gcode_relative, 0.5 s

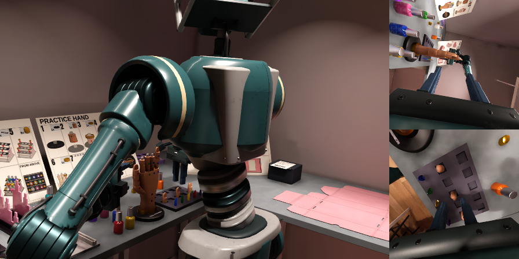R 375 -311 77, 0 0 -100, 98 -19 0, 30. L 291 43 182, 38 -93 0, 0 0 100, 56. Base. Camera -479 772 527, 58 -79 -18, -79 -60 7

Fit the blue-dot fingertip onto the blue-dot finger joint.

T1 G91 G1 X-0.2 Y1.0 Z-6.3
